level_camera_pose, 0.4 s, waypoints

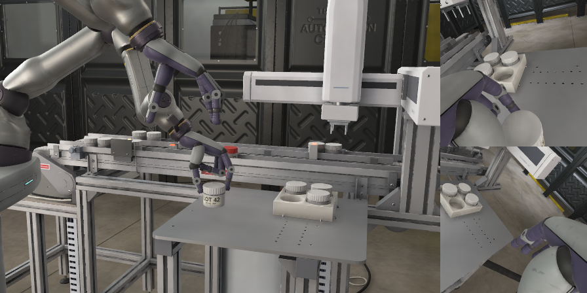R -71 98 851, 0 100 0, 100 0 9, 106, tips 16 -12 136, 28 115 137, 6 116 138, -18 116 134. L -12 298 1071, 12 94 -31, -96 3 -27, 23, tips 15 -18 137, 25 -83 138, 5 -31 81, -11 -28 71. Camera 378, 0 18 98, 100 -1 0
R482525463500600500600500509106t500500500i500500500m500500500r500500500 L497574518512594469404503473023t500500500i500500500m500500500r500500500

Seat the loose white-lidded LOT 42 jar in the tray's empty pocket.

L497568517512594469404503473008t504483497i499517496m500499497r500500499
